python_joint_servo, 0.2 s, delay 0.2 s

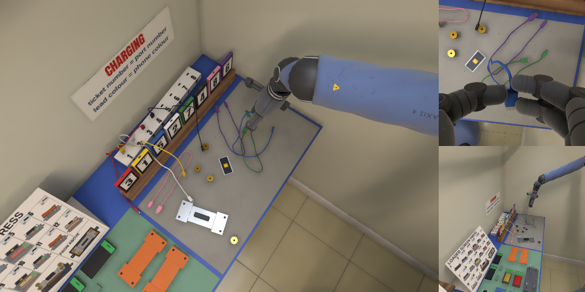R joints 22 142 -67 101 -36 34 -143, 227 -989 1073, 14 -13 -98, -68 -73 0, 6, tips 0 -17 158, 15 8 161, -15 15 160. Torso joints 595. Base. Camera 427 -610 1880, -8 -35 -94, -98 19 1
arm.servo_j([0.385, 2.484, -1.162, 1.768, -0.635, 0.588, -2.499])
arm.gripper.move(0.006)
arm.move_thumb(0.000, -0.017, 0.158)
arm.move_index(0.015, 0.008, 0.161)
arm.move_middle(-0.015, 0.015, 0.160)
torso.move(0.595)
base.move(0.000, 0.000, 0.000)

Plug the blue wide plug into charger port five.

arm.servo_j([0.438, 2.503, -1.149, 1.803, -0.692, 0.566, -2.477])
arm.gripper.move(0.000)
arm.move_thumb(0.000, -0.012, 0.156)
arm.move_index(0.015, 0.003, 0.158)
arm.move_middle(-0.015, 0.013, 0.158)
